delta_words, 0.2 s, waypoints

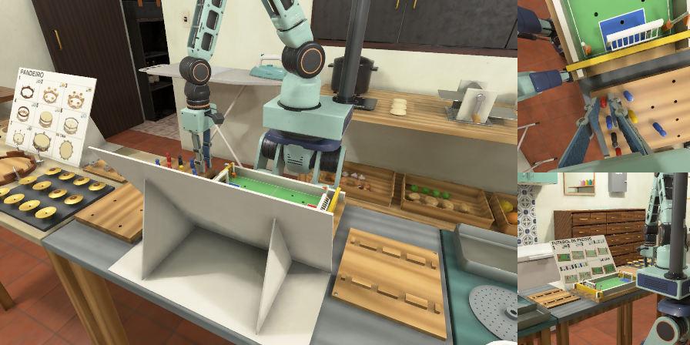R -167 429 787, 0 100 -1, -43 -1 -90, 21. Base. Camera 1296, 1 50 86, 100 -1 0

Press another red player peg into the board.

R right 1 down 1 away 1 B500500500
